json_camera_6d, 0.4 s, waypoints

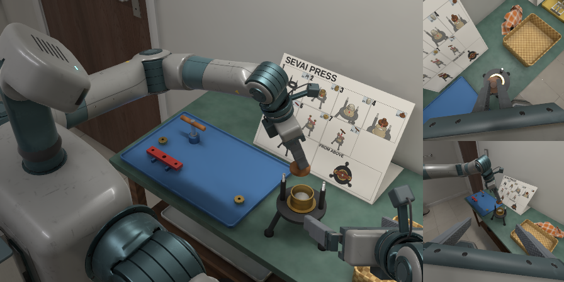R 233 142 922, -15 -7 99, 99 4 15, 128. L 214 45 1306, 38 65 66, 24 62 -75, 19. Base. Camera 1133, -4 -76 -65
{"right": {"position": [0.233, 0.142, 0.922], "rotation": [0.048, -0.997, -0.066, 0.988, 0.038, 0.149], "gripper": 0.128}, "left": {"position": [0.214, 0.045, 1.306], "rotation": [0.894, -0.442, -0.080, 0.240, 0.622, -0.745], "gripper": 0.019}, "base": [0.000, 0.000, 0.000]}

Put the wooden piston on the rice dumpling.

{"right": {"position": [0.232, 0.141, 0.923], "rotation": [0.047, -0.997, -0.066, 0.988, 0.037, 0.149], "gripper": 0.128}, "left": {"position": [0.227, 0.092, 1.338], "rotation": [0.890, -0.448, -0.091, 0.235, 0.620, -0.748], "gripper": 0.010}, "base": [0.000, 0.000, 0.000]}
